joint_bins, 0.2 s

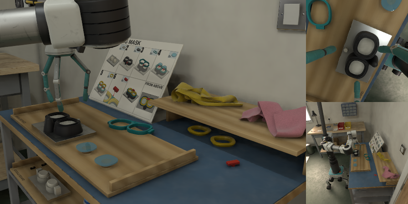R joints 104 35 -84 130 98 -93 -77, 463 -34 109, 4 1 -100, -99 12 -4, 107, tips 0 -60 200, 52 30 199, -52 30 199. Torso joints 260. Base. Camera 89 -921 380, 60 75 -28, 78 -63 1

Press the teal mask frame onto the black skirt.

129 129 124 112 128 128 116 157 128 128 128 128 128 128 128 128 128 128 128 128 128
